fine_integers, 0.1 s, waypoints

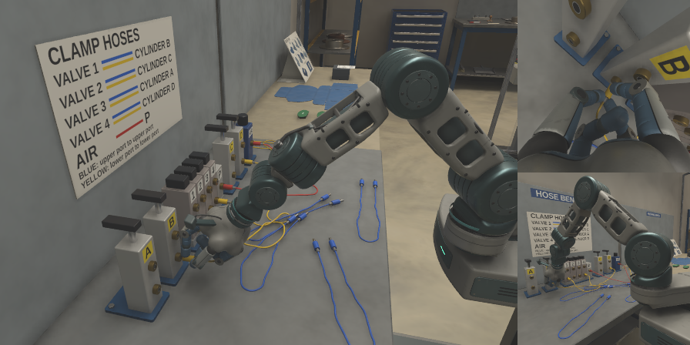R 695 239 57, 60 -1 -80, -2 -100 0, 2, tips 0 -9 158, 27 0 160, 0 12 159, 23 0 99. Base. Camera 407 831 606, 22 -86 -46, -97 -24 -1
69527,23861,5726,29713,-337,10003,222,0,-904,15815,2749,0,15973,0,1218,15868,2341,0,9873,0,0,0

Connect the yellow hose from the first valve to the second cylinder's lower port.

70345,23860,5727,29707,-370,10021,0,0,471,15074,2354,0,15923,0,-354,15089,2341,0,9900,-8,0,-6
